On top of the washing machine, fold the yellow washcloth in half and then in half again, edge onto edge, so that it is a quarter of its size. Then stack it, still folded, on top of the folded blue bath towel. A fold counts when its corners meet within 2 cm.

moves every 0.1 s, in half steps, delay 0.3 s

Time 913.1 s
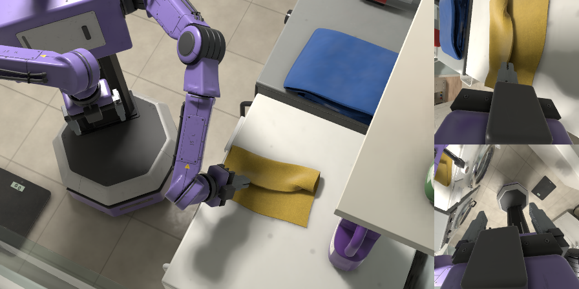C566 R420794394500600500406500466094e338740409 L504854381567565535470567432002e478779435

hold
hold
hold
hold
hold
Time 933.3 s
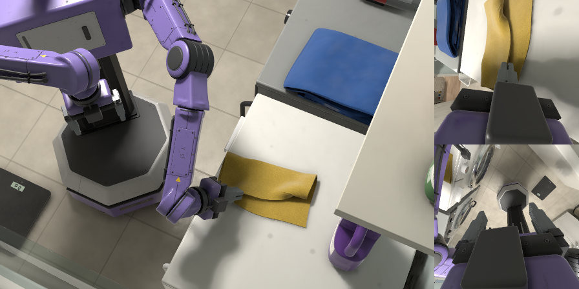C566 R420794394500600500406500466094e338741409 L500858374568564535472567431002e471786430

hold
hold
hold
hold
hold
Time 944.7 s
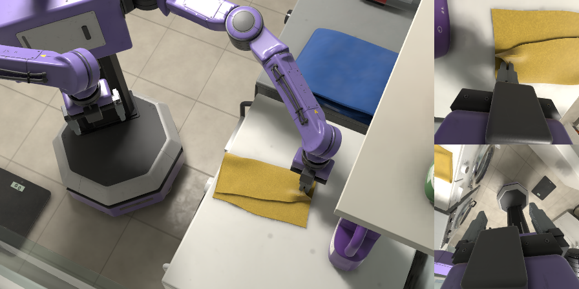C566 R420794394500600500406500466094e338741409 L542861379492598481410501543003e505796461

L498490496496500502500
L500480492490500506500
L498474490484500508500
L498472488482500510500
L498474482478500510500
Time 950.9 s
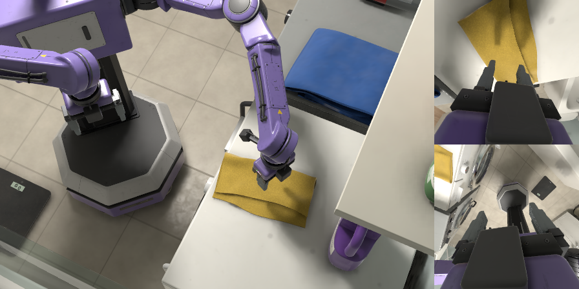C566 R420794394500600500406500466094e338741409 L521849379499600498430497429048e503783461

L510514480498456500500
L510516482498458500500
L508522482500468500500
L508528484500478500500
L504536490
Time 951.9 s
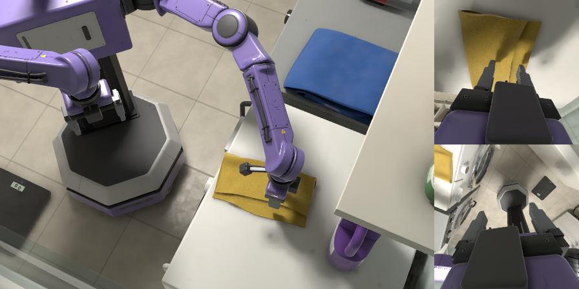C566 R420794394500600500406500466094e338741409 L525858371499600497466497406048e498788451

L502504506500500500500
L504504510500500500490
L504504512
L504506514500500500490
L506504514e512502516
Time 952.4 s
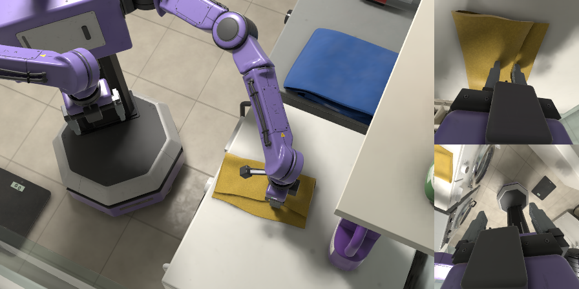C566 R420794394500600500406500466094e338741409 L525862372499600496466496406020e498789451

L506504516500500500495e514504516
L506504516502500500495
L504504514
L504504510
L502502506
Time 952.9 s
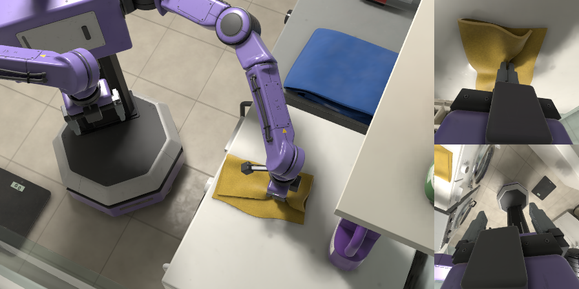C566 R420794394500600500406500466094e338741409 L526862375499600496466496406004e501788455

L500488502502500498490
L500474498504500494500
L498464494506500490500
L494460488506500484500
L492468484506502476500
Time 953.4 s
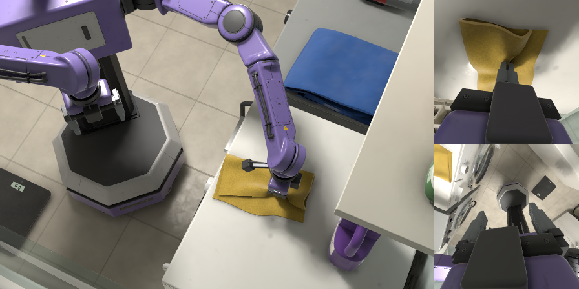C566 R421794394500600500406500466094e338741409 L527861376500600497466497406004e501787456

L492476478508502468500
L492490476508502466500
L490498476510502468500
L490508478510502474500
L492510480508502480500
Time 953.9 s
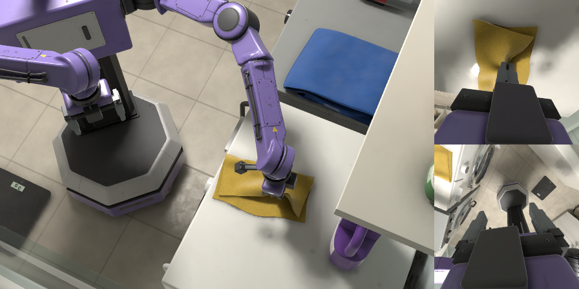C566 R420794394500600500406500466094e338741409 L526855373516599501466507406004e497782451

L496510488506502488500
hold
hold
L500500500
hold
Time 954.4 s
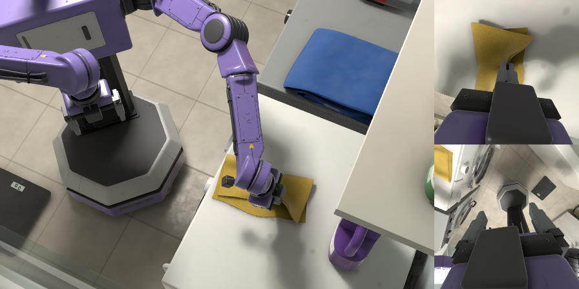C566 R420794394500600500406500466094e338741409 L524856369532595507467518407004e491782445

hold
L502508502500500506500
L506514504500498512500
L510522506500498516500
L510522504500498516526
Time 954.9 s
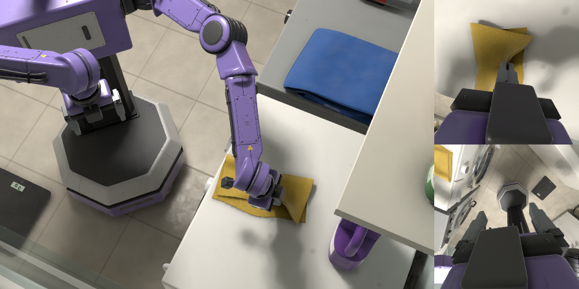C566 R420794394500600500406500466094e338741409 L524856369531595507467518407004e491783445

L506514498500498512500
L500506492
L496498488
L494496488
L496492488
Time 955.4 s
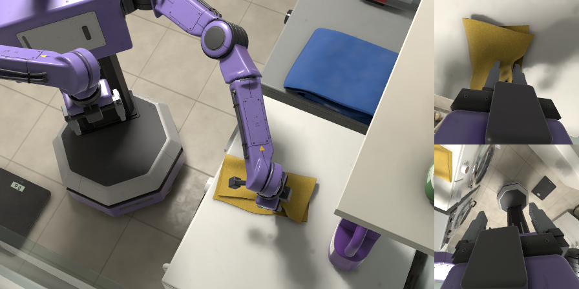C566 R421794394500600500406500466094e338741409 L526860369521598507467514407030e491787443

L494488486
L494480484
L492472484500500500520
L490466488500502500500
L484462494500506502500e504488508
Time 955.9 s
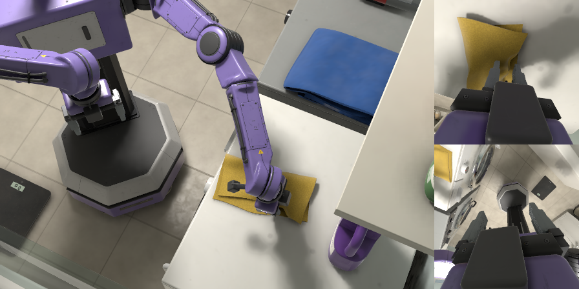C566 R421794394500600500406500466094e338741409 L524858366521598507467514407030e488788441

L474458506500518508500e522472528
L462456518498528514500
L452454528498536520500
L448452532498538522500
L446452534498538522500
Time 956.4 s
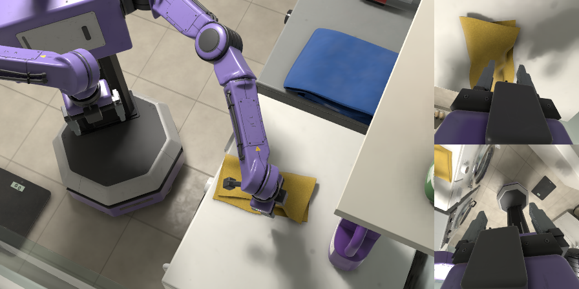C566 R421794394500600500406500466094e338741409 L519849366517598504455512411050e490784443

L446456536500538520520
L444462540500540518500
L444470546500540514500e532488554
L444480554502542508500e532492558
L444488560502542504500e530496558
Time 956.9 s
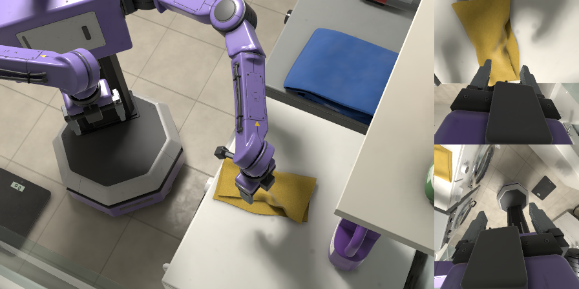C566 R420794394500600500406500466094e338741409 L507839374503600500430502428070e498776456

L444492564502544502500
L442494564502544502500
L446494558502540502500
L456496550502534502500
L472498532
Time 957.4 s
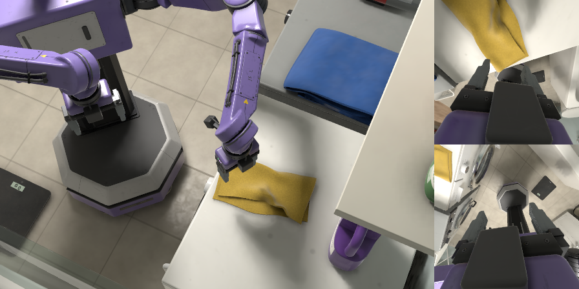C566 R420794394500600500406500466094e338741409 L496837385501600500413501451070e505775469

L486500516502510500500
hold
hold
hold
L526508496500510502464
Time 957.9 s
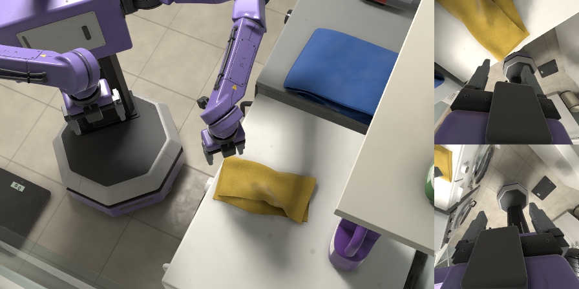C566 R421794394500600500406500466094e338741409 L491836392501600500406501465070e507775474

L554516492500520502500e508524500
L588524486500532500500e510534498
L604530484500540500500
L616532482500544500500
L618534482500546500500
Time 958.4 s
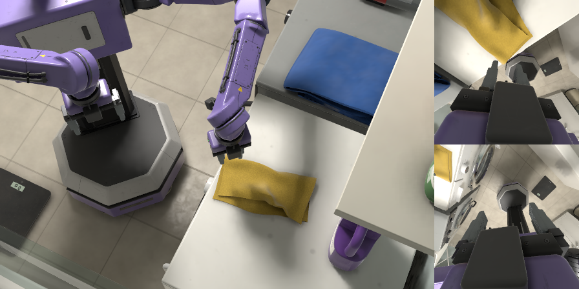C566 R420794394500600500406500466094e338741409 L500839390500600500403500478034e507778474

L620532482500546498500
L620532482498544498500
L614532482498542498500
L604532484498540498500e486538452
L580532488500532498500
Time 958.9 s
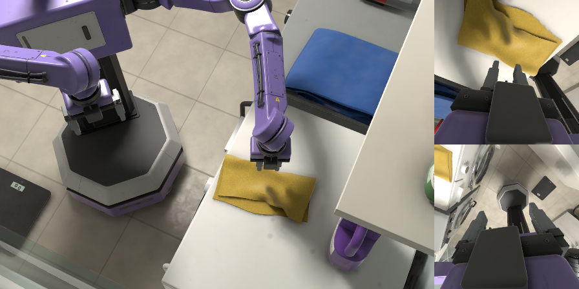C566 R420794394500600500406500466094e338741409 L524846387500600501400500508034e507784468

L554534492500522498500
L530534494498512498500
L516536496
L508536498
L504538498
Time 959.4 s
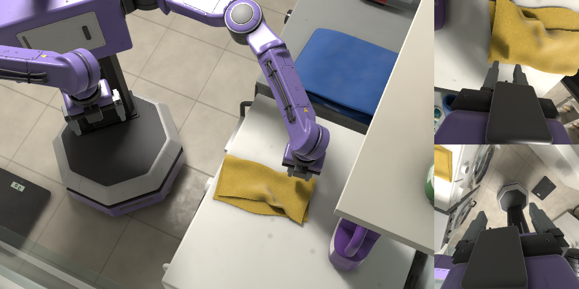C566 R421794394500600500406500466094e338741409 L540854384500600501405500530034e504791459

L500538500
L498536504
L496524522500504500500
L492512546500510500500
L490504566500514500500
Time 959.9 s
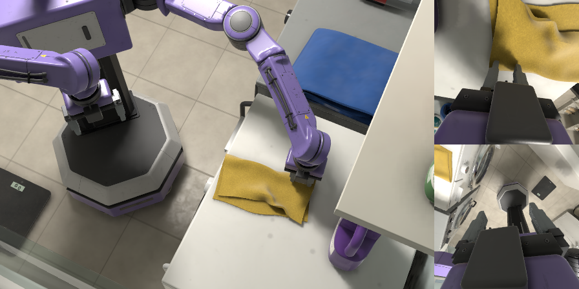C566 R421794394500600500406500466094e338741409 L541861384500600500405500531034e504794459

L488502576500516500500e538496590
L488504574502514502500
L490500564502512502516
L492482542502508502500
L496460520
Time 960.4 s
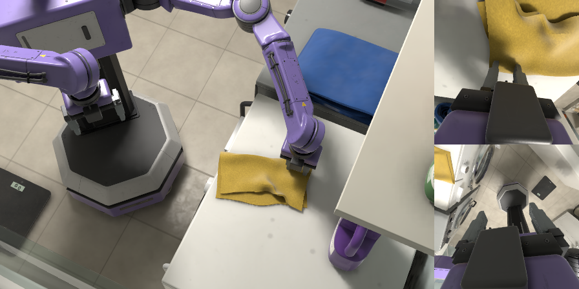C566 R420794394500600500406500466094e338741409 L539862398501600500408501540034e510793474

L492442506
L484436504500500498500
L460446508498500492500
L436458512494500484500
L410472516490500480500
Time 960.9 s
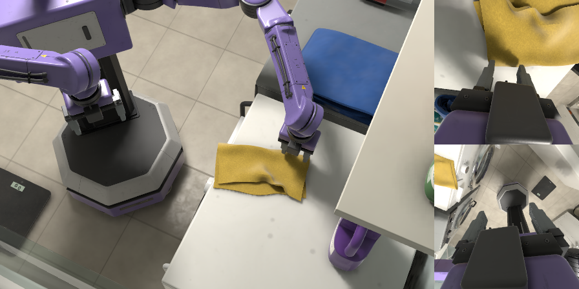C566 R421794394500600500406500466094e338741409 L537854402501600500409501542050e512790482

L394478518488500476500e506508558
L386480520488500476500
L384480522490500474500
L384480522490500476500
L384482522490502476500
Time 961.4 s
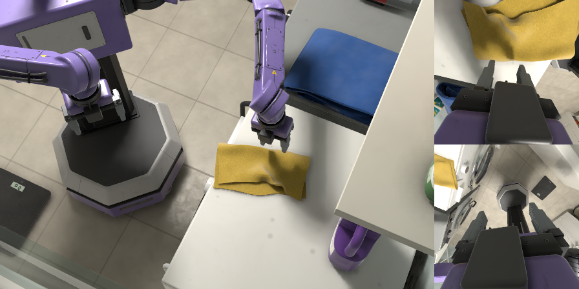C566 R420794394500600500406500466094e338740409 L519847405516598493411517542050e513790493

L388482520488502476500
L394484520490500478500
L410486516492500482500
L432488512494500486500
L460494506
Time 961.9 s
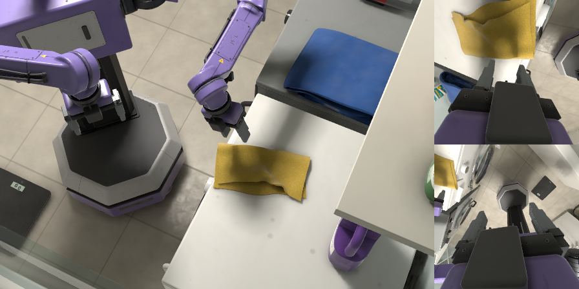C566 R420794394500600500406500466094e338740409 L494843410534593484416538540050e513787494

hold
L496500502500500500500
hold
L500500500
L502500496500502500486
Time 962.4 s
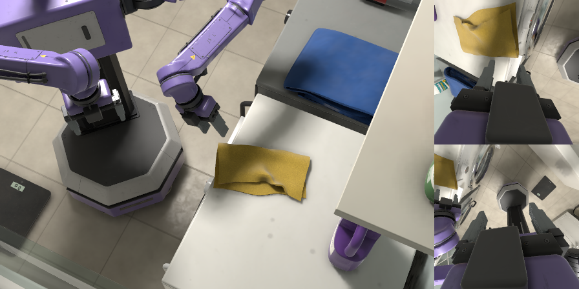C566 R420794394500600500406500466094e338740409 L485842412540590482419544539050e512784489

L514502486504514502500
L526506474510526506500
L538508466514538508500
L540510462514540508500
L542510462514542508500
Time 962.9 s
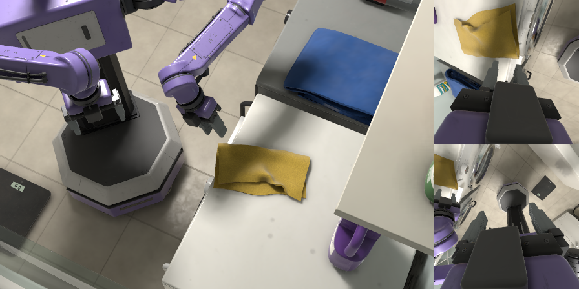C566 R420794394500600500406500466094e338740409 L487842410538591481421542545036e512785490

L540508462514542508500e502516496
L540508462514542508500e500512488
L540508462514542508500
L540508462514542508500
L540508464514542508500
